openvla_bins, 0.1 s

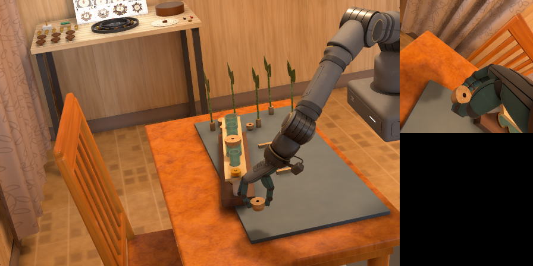R 141 169 1381, 11 90 43, -99 6 13, 29, tips 13 18 104, 18 60 105, 4 59 105. Base. Camera 845, -11 -89 -43

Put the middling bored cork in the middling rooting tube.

129 116 131 128 128 128 46 128 128 128 128 128 128 128 128 128 128 128 128
